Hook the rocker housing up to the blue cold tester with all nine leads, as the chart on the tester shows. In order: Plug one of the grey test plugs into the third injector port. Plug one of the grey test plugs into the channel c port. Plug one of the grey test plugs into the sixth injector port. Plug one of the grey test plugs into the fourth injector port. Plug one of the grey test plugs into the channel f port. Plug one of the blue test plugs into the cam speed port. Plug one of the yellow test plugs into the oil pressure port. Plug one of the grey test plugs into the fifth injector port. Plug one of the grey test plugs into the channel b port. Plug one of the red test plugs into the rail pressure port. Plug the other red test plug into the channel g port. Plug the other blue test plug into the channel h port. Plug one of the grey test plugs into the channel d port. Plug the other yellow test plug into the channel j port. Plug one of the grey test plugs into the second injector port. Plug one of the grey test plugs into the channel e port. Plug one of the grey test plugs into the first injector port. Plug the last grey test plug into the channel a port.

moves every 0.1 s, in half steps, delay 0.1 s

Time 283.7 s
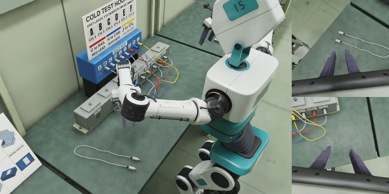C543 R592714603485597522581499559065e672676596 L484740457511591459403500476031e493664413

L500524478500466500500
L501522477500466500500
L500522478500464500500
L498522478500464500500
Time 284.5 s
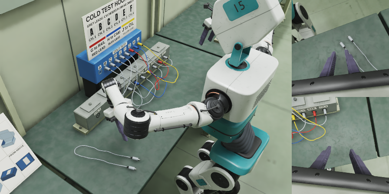C543 R592714603485597522581499559065e672676596 L484750447531591471431500428031e495673401

L498522478500464500500
L498522478500464500504e514530465
L498522478500464500497
L497524480500466500500
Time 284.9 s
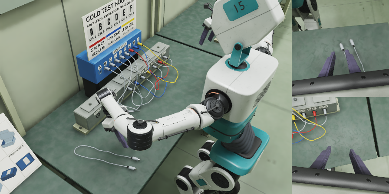C543 R592714603485597522581499559065e672676596 L484755442538590480453500412035e498679394

L496518488500474500500
L497512492499484502507
L498506495499492502500
hold
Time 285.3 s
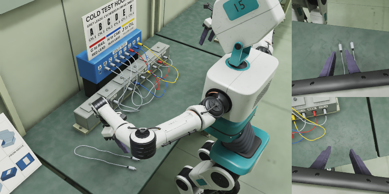C543 R592714603485597522581499559065e672676596 L483759439541591488471500404032e500682389

hold
hold
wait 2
L506512500500500500490
L512526498
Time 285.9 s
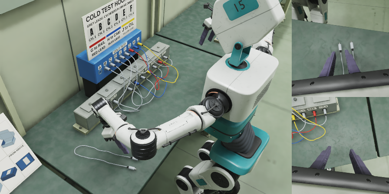C543 R592714603485597522581499559065e672676596 L483759439540591488472500404032e501682389

L517540494e506518490
L522546494e507522488
L523548492
L520544493
